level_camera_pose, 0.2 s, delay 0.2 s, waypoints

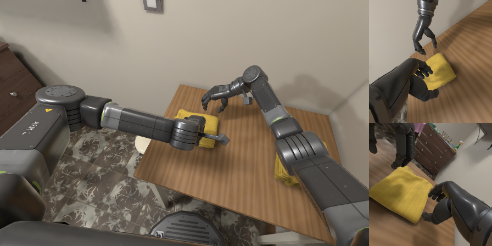R 128 553 500, -13 99 3, -97 -13 20, 47, tips 15 16 124, 21 78 125, 4 78 125, -13 78 122, -27 80 109. L 55 536 342, 8 99 7, -25 9 -97, 46, tips 15 -16 124, 21 -78 125, 4 -77 125, -13 -78 122, -28 -80 109. Base. Camera 645, 0 80 60, 100 0 0
R532638375487599503403487520047t500500500i500500500m500500500r500500500l500500500 L514634336508599507475509403046t500500500i500500500m500500500r500500500l500500500 B500500500

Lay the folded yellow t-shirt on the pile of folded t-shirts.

R533639375486599503403486519047t499501500i500499500 L517635335508599510489511401046i500501500r500501500l500501500 B500500501
